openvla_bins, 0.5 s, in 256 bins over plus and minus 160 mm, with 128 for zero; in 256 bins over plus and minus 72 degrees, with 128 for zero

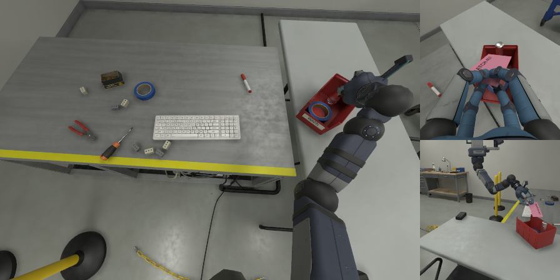R 506 -190 539, 45 -42 79, 23 91 35, 2, tips 0 -10 146, 9 -2 145, -1 8 146, -10 0 145. Base. Camera 1418, 0 -38 -93

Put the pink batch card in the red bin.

138 135 158 123 125 130 0 128 128 128 128 128 128 128 129 128 128 128 128 128 128 128
